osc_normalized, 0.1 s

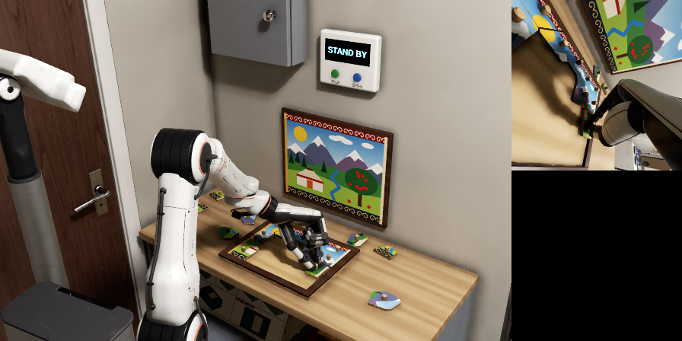R 581 -86 43, -22 -53 -82, 90 -43 4, 0, tips 21 51 177, 23 79 179, 9 62 96, -14 58 85, -30 57 77. Base. Camera -583 -567 952, 78 44 -45, 47 -88 -5

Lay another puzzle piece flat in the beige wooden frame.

[0.012, -0.008, -0.005, 0.000, 0.000, 0.000, 1.00, 0.000, 0.000, 0.000, 0.000, 0.000, 0.000, 0.000, 0.000, 0.000, 0.000, 0.000, 0.000, 0.000, 0.000, 0.000, 0.000, 0.000, 0.000]
